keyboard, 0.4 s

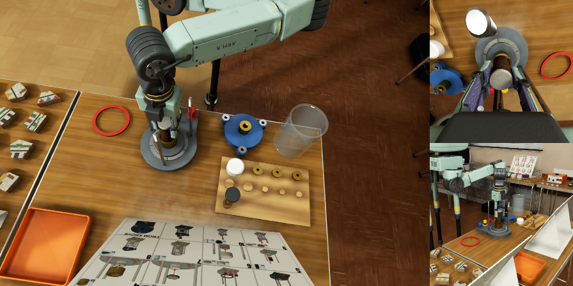R -83 564 310, 0 100 0, -98 0 22, 37. Base. Camera 1457, 7 90 42, 100 -8 0

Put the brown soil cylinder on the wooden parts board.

> r2 x2
